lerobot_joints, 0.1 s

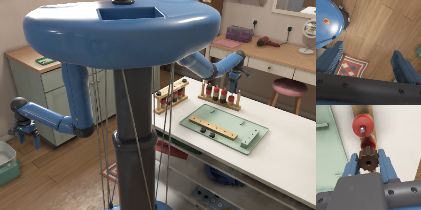R joints 58 46 50 0 -96 -98, 399 -731 933, 0 0 -100, 64 -77 0, 39. L joints 62 -9 118 0 -109 -102, 220 472 864, 0 0 -100, 64 77 0, 94. Torso joints 721. Base. Camera -1007 152 1768, 82 -23 -52, -26 -97 2
{"right_j1.pos": 58.2, "right_j2.pos": 46.0, "right_j3.pos": 50.1, "right_j4.pos": -0.1, "right_j5.pos": -96.1, "right_j6.pos": -97.8, "right_grip.pos": 41, "left_j1.pos": 61.5, "left_j2.pos": -9.2, "left_j3.pos": 117.8, "left_j4.pos": 0.2, "left_j5.pos": -108.6, "left_j6.pos": -101.6, "left_grip.pos": 100, "t1.pos": 720.9, "forward.pos": 0.0, "left.pos": 0.0, "turn_left.pos": 0.0}

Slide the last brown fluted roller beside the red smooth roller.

{"right_j1.pos": 58.1, "right_j2.pos": 46.1, "right_j3.pos": 47.0, "right_j4.pos": -0.1, "right_j5.pos": -93.2, "right_j6.pos": -97.8, "right_grip.pos": 0, "left_j1.pos": 61.5, "left_j2.pos": -9.2, "left_j3.pos": 117.8, "left_j4.pos": 0.1, "left_j5.pos": -108.6, "left_j6.pos": -101.6, "left_grip.pos": 100, "t1.pos": 720.9, "forward.pos": 0.0, "left.pos": 0.1, "turn_left.pos": 0.0}
